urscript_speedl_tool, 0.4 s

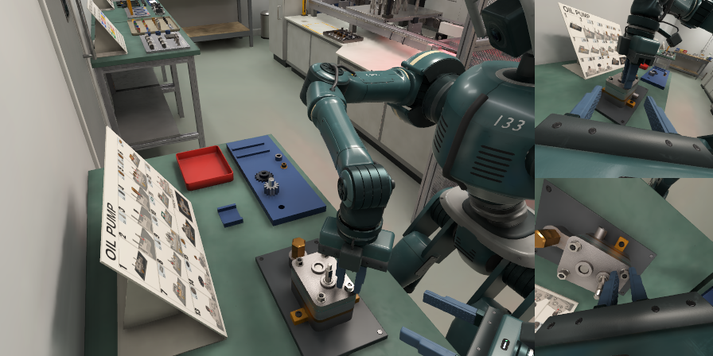R 135 526 426, 0 100 -1, 92 -1 -40, 19. L 222 493 333, -75 13 65, 66 1 75, 75. Base. Camera 631, -1 57 82, 100 2 0

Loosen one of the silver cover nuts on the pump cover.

speedl(in_tool([0.000, 0.001, 0.001, 0.00, -0.01, 2.15]), a=5) # right
rq_move(210) # right
speedl(in_tool([0.000, 0.000, 0.000, 0.00, 0.00, 0.00]), a=5) # left
rq_move(81) # left
set_base([0.000, 0.000, 0.000])
